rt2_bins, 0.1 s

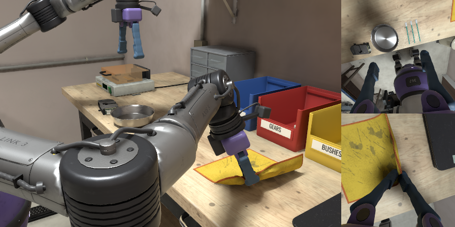R 572 -409 43, 38 -21 -90, -47 -88 0, 2. L 512 33 254, 0 0 -100, 0 -100 0, 100. Camera 133 -799 391, 50 80 -34, 85 -53 -1

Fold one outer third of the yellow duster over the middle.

0 128 130 129 124 122 140 249 128 128 128 128 128 128 0
